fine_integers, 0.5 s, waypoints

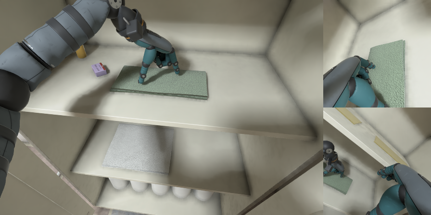R 291 -34 1314, 32 -8 -94, 94 -6 33, 96, tips 15 -12 123, 21 106 124, 4 106 125, -13 107 122, -28 104 102. L 546 70 984, 0 0 -100, -53 85 0, 72, tips 15 12 123, 15 -106 124, 6 -44 75, -10 -40 66, -21 -39 60. Camera 135 11 1263, 70 9 -71, 13 -99 0
29061,-3447,131436,20885,19348,2731,9600,1493,-1204,12306,2111,10564,12424,395,10632,12533,-1255,10668,12163,-2815,10435,10223,54611,7042,98381,8575,-30217,-61,7192,1513,1230,12299,1526,-10556,12374,614,-4368,7473,-972,-3991,6597,-2120,-3895,5964

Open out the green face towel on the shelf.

29116,-3488,131415,20887,19349,2724,9600,1492,-1201,12307,2113,10562,12425,393,10631,12533,-1256,10666,12164,-2816,10434,10224,54644,6986,97059,8710,-30170,78,7177,1503,1201,12308,1555,-10564,12421,589,-4296,7499,-978,-4002,6586,-2038,-3849,6024
